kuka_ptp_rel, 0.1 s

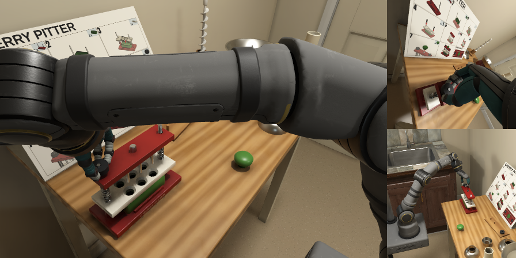R joints -6 28 38 71 -53 92 100, 511 159 149, 0 2 -100, 54 -84 -1, 22, tips 11 21 105, 20 55 105, 5 56 105. Torso joints 389. Base. Camera 230 303 456, 45 -64 -62, -79 -61 5

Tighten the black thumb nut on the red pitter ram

PTP_REL {A1 -1.58, A2 2.42, A3 -0.90, A4 -4.29, A5 0.08, A6 3.37, A7 2.38}
GRIP(6.6)
SET_thumb({thumb_x -1.5, thumb_y -8.2, thumb_z 3.1})
SET_index({index_x 0.2, index_y 5.0, index_z 2.2})
SET_middle({middle_x 0.0, middle_y 3.7, middle_z 1.1})
